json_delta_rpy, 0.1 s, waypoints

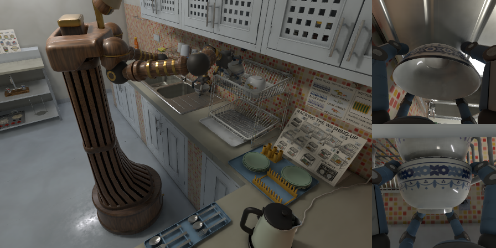R 885 -75 463, 84 23 -48, 16 76 63, 123, tips 0 -100 177, 100 5 178, 0 42 179, -39 5 179. L 867 496 45, -1 35 -94, -50 -81 -30, 150, tips 0 86 179, 82 0 179, 0 -83 179, -82 0 179. Base. Camera 78 -1462 980, 25 80 -54, 95 -31 0

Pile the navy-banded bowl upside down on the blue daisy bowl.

{"right": {"position": {"x": 1.5, "y": 0.0, "z": -43.7}, "rotation": {"roll": -1.8, "pitch": 8.4, "yaw": 0.3}, "grip": 0.55, "thumb": {"thumb_x": 1.0, "thumb_y": 32.6, "thumb_z": 3.1}, "index": {"index_x": -34.0, "index_y": 2.4, "index_z": 2.0}, "middle": {"middle_x": 3.9, "middle_y": -33.6, "middle_z": -16.9}, "ring": {"ring_x": 27.0, "ring_y": -6.2, "ring_z": -12.0}}, "left": {"position": {"x": -0.6, "y": -0.4, "z": -0.2}, "rotation": {"roll": 0.2, "pitch": -0.1, "yaw": 0.0}, "grip": 0.67, "thumb": {"thumb_x": 0.0, "thumb_y": -9.0, "thumb_z": -0.1}, "index": {"index_x": -10.6, "index_y": 0.0, "index_z": 0.0}, "middle": {"middle_x": 0.0, "middle_y": 10.7, "middle_z": 0.0}, "ring": {"ring_x": 10.6, "ring_y": 0.0, "ring_z": 0.0}}, "base": {"forward": 0.5, "left": 0.4, "turn_left": 0.0}}
